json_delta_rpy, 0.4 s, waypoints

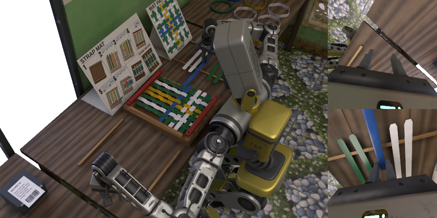R 387 -331 51, 0 0 -100, 100 2 0, 18. L 257 537 106, 0 0 -100, 88 48 0, 50. Base. Camera -202 878 1206, 38 -53 -76, -82 -58 0

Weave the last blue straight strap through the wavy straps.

{"right": {"position": {"x": -0.4, "y": 10.1, "z": -0.1}, "rotation": {"roll": 0.2, "pitch": 0.3, "yaw": 0.7}, "grip": 0.13}}
